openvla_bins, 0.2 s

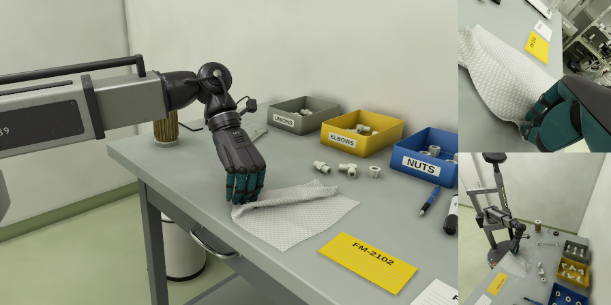R 36 85 717, 0 91 41, 52 35 -78, 0, tips 16 38 123, 21 58 122, 3 48 124, -13 48 119, -28 50 106. Camera 386, 0 -91 -41

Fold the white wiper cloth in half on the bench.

129 124 126 128 128 128 2 128 128 128 128 128 128 128 128 128 128 128 128 128 128 128
